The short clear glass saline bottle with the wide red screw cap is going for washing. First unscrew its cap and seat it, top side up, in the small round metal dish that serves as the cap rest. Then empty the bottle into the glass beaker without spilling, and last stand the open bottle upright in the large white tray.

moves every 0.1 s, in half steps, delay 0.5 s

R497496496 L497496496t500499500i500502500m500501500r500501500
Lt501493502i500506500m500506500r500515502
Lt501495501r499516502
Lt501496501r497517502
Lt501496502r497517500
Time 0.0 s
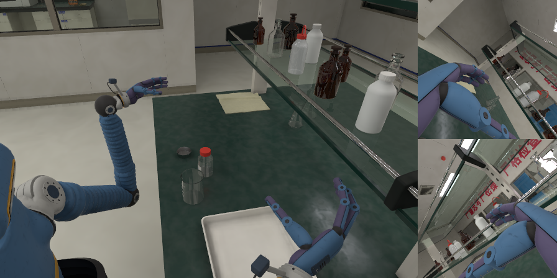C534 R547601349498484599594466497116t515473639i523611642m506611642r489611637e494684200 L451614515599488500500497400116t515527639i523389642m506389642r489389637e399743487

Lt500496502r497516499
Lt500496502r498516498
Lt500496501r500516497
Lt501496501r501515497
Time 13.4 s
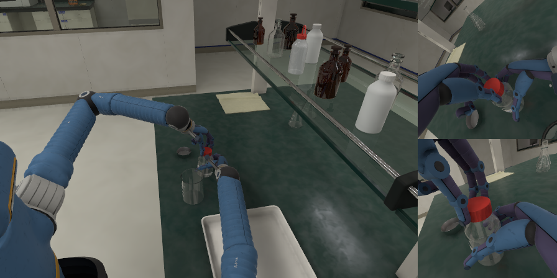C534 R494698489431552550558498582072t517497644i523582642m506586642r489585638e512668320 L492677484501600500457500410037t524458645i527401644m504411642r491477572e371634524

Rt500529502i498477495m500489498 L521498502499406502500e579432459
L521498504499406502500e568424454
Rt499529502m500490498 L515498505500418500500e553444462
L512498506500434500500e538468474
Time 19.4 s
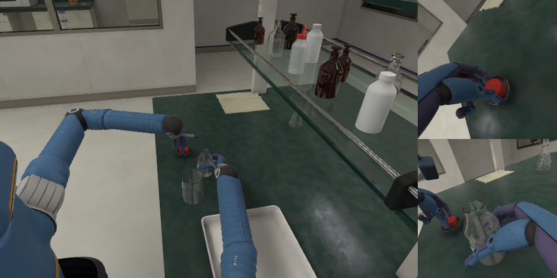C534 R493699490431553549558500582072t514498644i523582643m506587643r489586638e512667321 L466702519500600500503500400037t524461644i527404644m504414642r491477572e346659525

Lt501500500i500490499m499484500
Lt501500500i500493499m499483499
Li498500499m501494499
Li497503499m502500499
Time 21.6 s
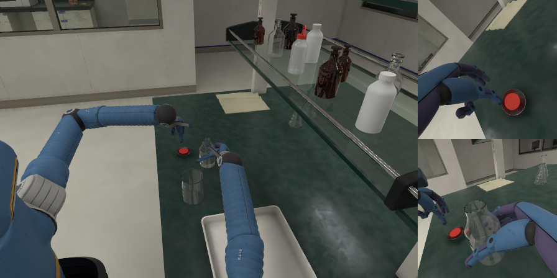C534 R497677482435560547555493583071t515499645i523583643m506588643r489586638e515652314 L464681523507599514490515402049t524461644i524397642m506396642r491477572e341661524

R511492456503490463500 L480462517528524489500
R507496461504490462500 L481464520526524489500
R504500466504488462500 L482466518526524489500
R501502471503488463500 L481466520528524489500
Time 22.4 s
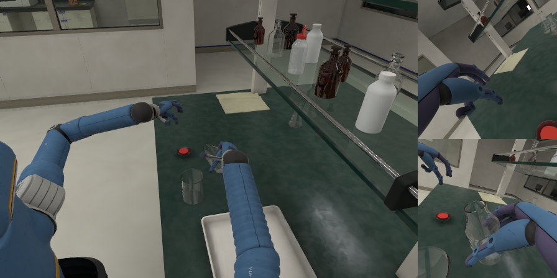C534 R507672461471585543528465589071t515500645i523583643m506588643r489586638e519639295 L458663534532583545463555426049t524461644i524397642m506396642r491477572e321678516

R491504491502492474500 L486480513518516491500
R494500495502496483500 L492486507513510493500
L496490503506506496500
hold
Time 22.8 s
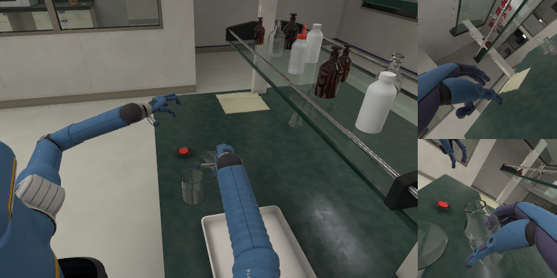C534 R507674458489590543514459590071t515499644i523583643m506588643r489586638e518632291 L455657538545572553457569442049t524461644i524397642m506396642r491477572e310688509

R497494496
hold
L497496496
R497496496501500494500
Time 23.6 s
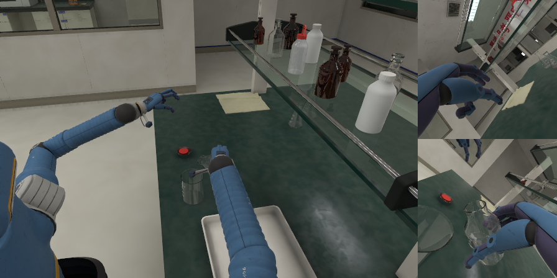C534 R507675457499590543505457590071t515499644i523583643m506588643r489586638e518630291 L454654541553565555455576453049t524461644i524397642m506396642r491477572e305693505

R493496496509500464500
R491496495508500466500
R491496495507500468500
R488492496508500471500e504538511
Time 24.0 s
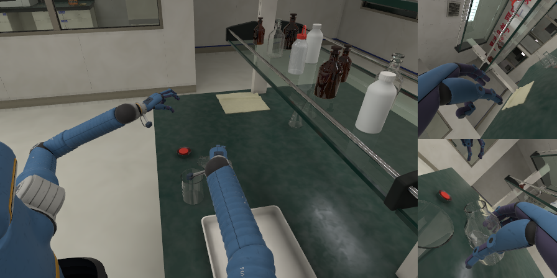C534 R507675457514587547497453588071t515499644i523583643m506588643r489586638e517629290 L454654541553565555455576453049t524461644i524397642m506396642r491477572e305693505

R488494496507500472500e503532508
R491492495506500474500e501526512
R491492495505500478500e501526512
R491492495506500479500e501528512
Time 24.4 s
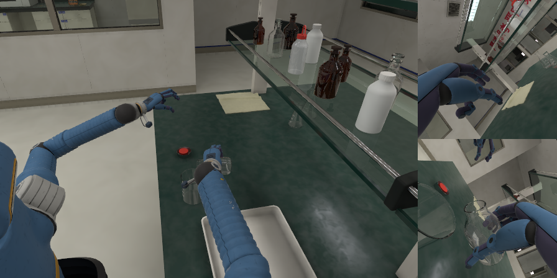C534 R507675457532580550487451586071t515499644i523583643m506588643r489586638e519638289 L454654541553565555455576453049t524461644i524397642m506396642r491477572e305693505

R491490495506500479500e501522507
R489492495506500476500e500520509
R491490495506500476500e500518509
R489492495505500478500
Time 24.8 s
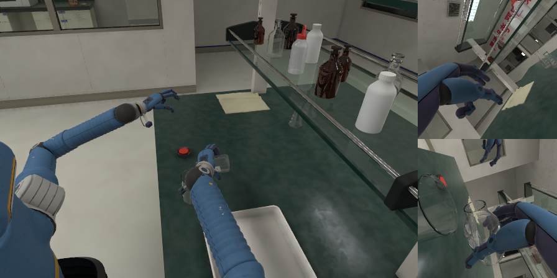C534 R506673457547570554477451584071t515499644i523583643m506588643r489586638e520644289 L454654541553565555455576453049t524461644i524397642m506396642r491477572e305693505

R488492494506500479500
R487490495507500477500
R487490495506500474500
R485488495506500474500
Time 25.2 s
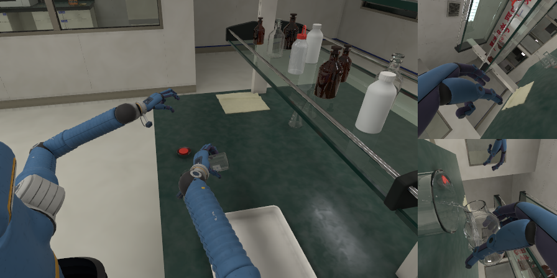C534 R505672457557560556470451582071t515499644i523583643m506588643r489586638e520648290 L454654541553565555455576453049t524461644i524397642m506396642r491477572e305693505

R483490494507500472500
R483490494507500472500e498518513
R481488493507500472500
R483488494506500474500
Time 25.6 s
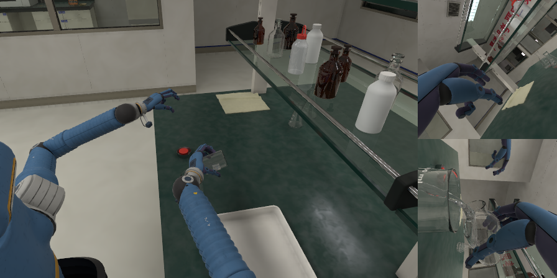C534 R503670456566547559462454580071t515499644i523583643m506588643r489586638e520652290 L454654541553565555455576453049t524461644i524397642m506396642r491477572e305693505

R485490495506500476500
R487492495506500480500
R488492496504500484500
R491494495502500487500
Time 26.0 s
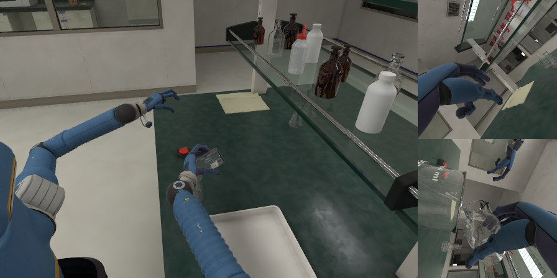C534 R501668456574531560453459578071t515499644i523583643m506588643r489586638e520656291 L454654541553565555455576453049t524461644i524397642m506396642r491477572e305693505

R493492496502500492500
Re498500508
R497496496501500498500
hold
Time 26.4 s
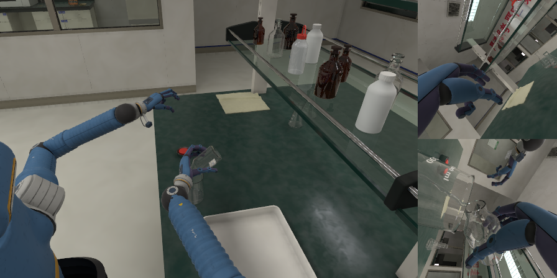C534 R498666455577517561447464577071t515499644i523583643m506588643r489586638e520659292 L454654541553565555455576453049t524461644i524397642m506396642r491477572e305693505

hold
hold
hold
hold
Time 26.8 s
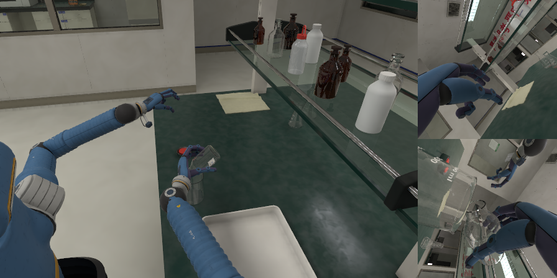C534 R498666455578514561446465576071t515499644i523583643m506588643r489586638e520659292 L454654541553565555455576453049t524461644i524397642m506396642r491477572e305693505

hold
hold
hold
hold
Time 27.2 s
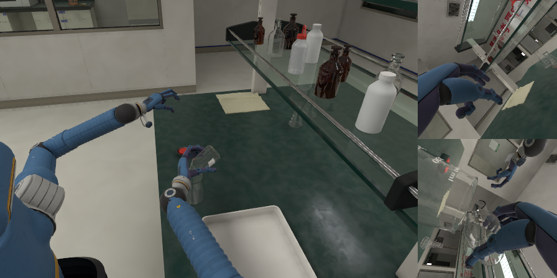C534 R498666455578514561446465576071t515499644i523583643m506588643r489586638e520659292 L454654541553565555455576453049t524461644i524397642m506396642r491477572e305693505

R503496499498502508500
R509498500496502516500
R514500503495500527500
R519502503493500535500e500480504
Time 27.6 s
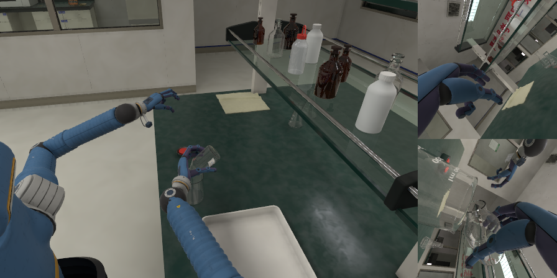C534 R498666455578514561446465576071t515499644i523583643m506588643r489586638e520659292 L454654541553565555455576453049t524461644i524397642m506396642r491477572e305693505

R521502502492500538500
R521504502491500540500
R520502501491500540500
R517502502491500540500
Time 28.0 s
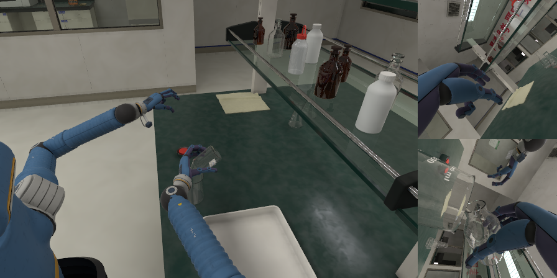C534 R500668456575527560452460578071t515499644i523583643m506588643r489586638e520658292 L454654541553565555455576453049t524461644i524397642m506396642r491477572e305693505

R518500500492500538500e498472504
R519496498494502538500e498472499
R522488493498506539500e499482497
R523480485501508538500e501492489
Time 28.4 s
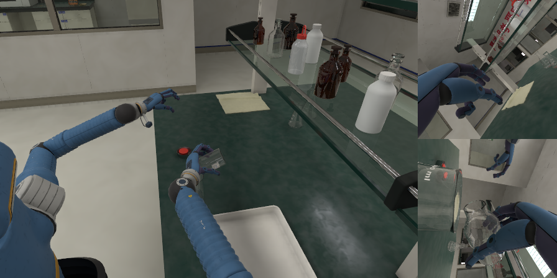C534 R504671456564551558464453581071t515499644i523583643m506588643r489586638e520653291 L454654541553565555455576453049t524461644i524397642m506396642r491477572e305693505

R526482475502508539500e503500477
R528480467503508538500e502500474
R530482459503510538500e503502463
R529488452502510539500e503504459
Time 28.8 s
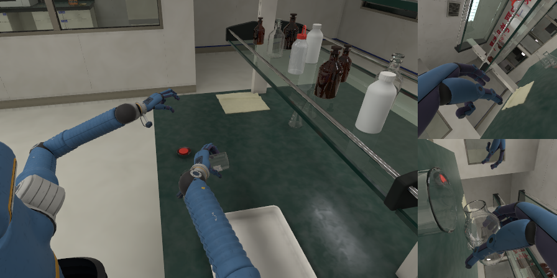C534 R507671456551567555478448583071t515499644i523583643m506588643r489586638e520647289 L454654541553565555455576453049t524461644i524397642m506396642r491477572e305693505

R532488442502510539500e503506445
R530492437503510538500e501506445
R530494432503510538500e500506439
R530496428502508539500
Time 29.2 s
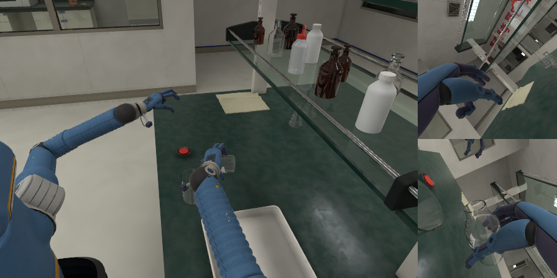C534 R513669449532578553502443582071t515499644i523583643m506588643r489586638e521647282 L454654541553565555455576453049t524461644i524397642m506396642r491477572e305693505

R532500424502508539500
R530502423502510539500
R528506422502510539500
R528506422503510538500e489512429
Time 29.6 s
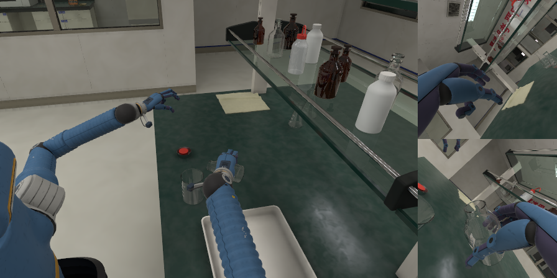C534 R518669438515583554521444581071t515499644i523583643m506588643r489586638e521648268 L454654541553565555455576453049t524461644i524397642m506396642r491477572e305693505

R526510423502508537500
R525512425501508538500
R523518429502510539500
R523520433502510539500
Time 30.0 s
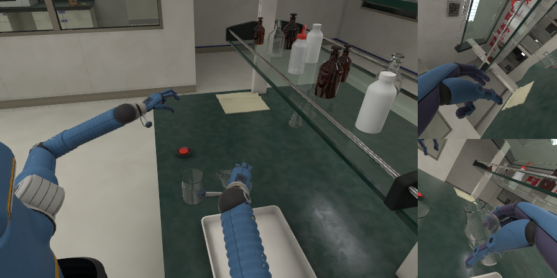C534 R523670422494583555541452577071t515499644i523583643m506588643r489586638e519651252 L454654541553565555455576453049t524461644i524397642m506396642r491477572e305693504

R520522438503508538500e484530447
R518524442503508538500
R515528449501510538500
R513532457501510538500
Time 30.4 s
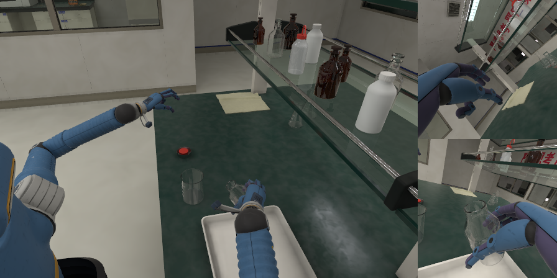C534 R527673407476578558558464573071t514499644i523583643m506588643r489586638e516655237 L454654541553565555455576453049t524461644i524397642m506396642r491477572e305693504

R509534469503508538500
R507540477502508535500
R503546486502506526500e494536495
R502550492501504516500
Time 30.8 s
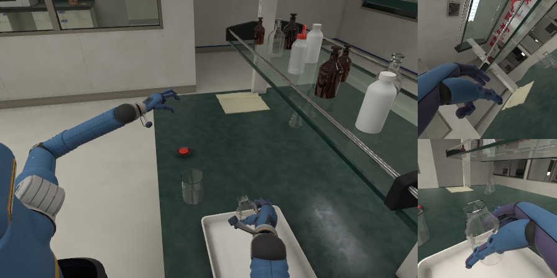C534 R530679395458566562572483567071t514499644i523583643m506588643r489587638e512662227 L454654541553565555455576453049t524461644i524397642m506396642r491477572e305693504

R500548496
R499536497
R499524497
R499514497
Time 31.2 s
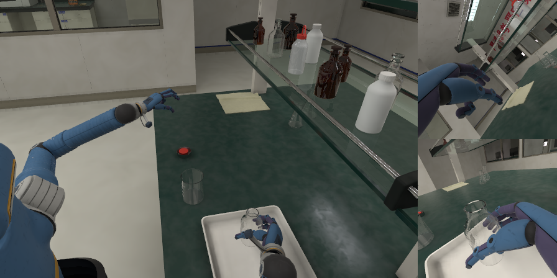C534 R531687391448555565577497564071t514499644i523583643m506588643r489587638e510670223 L454654541553565555455576453049t524461644i524397642m506396642r491477572e305693504

R498508499
R496504498
hold
hold
